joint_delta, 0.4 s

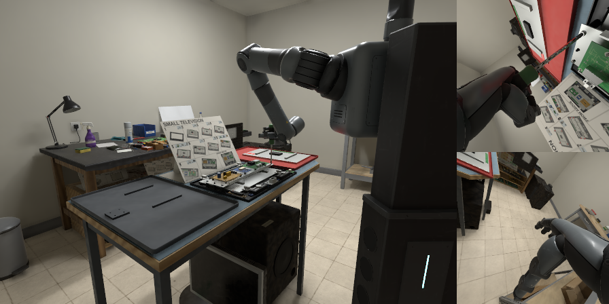R joints 82 120 -105 114 108 -29 -12, 469 -515 183, 0 0 -100, 98 21 0, 96, tips 17 -26 116, 31 121 114, 6 122 115, -20 122 111. L joints 99 58 -142 120 12 -90 61, 566 319 174, 32 93 -17, -92 34 17, 0, tips 23 -35 94, 25 -43 67, 6 -39 65, -13 -36 59. Torso joints 731. Base. Camera -684 453 370, 98 2 -22, 1 -100 -1

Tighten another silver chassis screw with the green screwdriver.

R498497498499498504502500t500497498i500500501m500500500r500500500 L428608531485240632435500t500499500i500498497m500499493r500498499 T502 B500500500
